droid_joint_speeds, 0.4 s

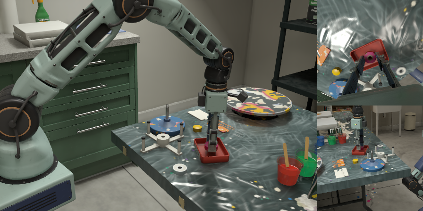R joints 31 42 21 88 -17 53 -139, 560 -157 45, 0 0 -100, -71 -70 0, 41. Torso joints 230. Camera -219 -735 592, 63 67 -40, 73 -68 1

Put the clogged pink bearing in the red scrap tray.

[-0.01, 0.06, -0.02, 0.01, -0.02, -0.07, 0.02, 0.77, 0.000]
